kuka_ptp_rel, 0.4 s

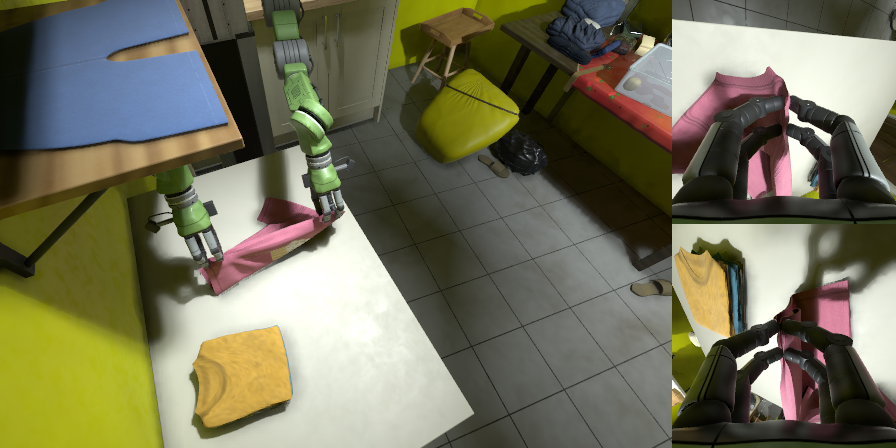R joints 2 20 34 51 154 92 -31, 717 -215 122, 46 1 -89, -89 -2 -46, 1, tips 18 -11 145, 18 6 143, -18 7 143, -18 -8 144. L joints -11 26 28 49 146 95 -17, 708 95 108, 39 1 -92, 92 2 39, 0, tips 18 9 144, 18 -8 143, -18 -8 143, -18 8 143. Torso joints 726. Base. Camera 1140 -101 792, -49 24 -84, 41 91 2

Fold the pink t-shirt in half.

R: PTP_REL {A1 0.12, A2 -7.00, A3 3.89, A4 5.64, A5 -1.36, A6 3.36, A7 -1.45}
R: GRIP(0.0)
L: PTP_REL {A1 -0.55, A2 -7.04, A3 4.22, A4 5.69, A5 -1.87, A6 3.91, A7 -1.42}
L: GRIP(0.0)
SET_base({forward 25.1, left 0.0, turn_left -0.05})
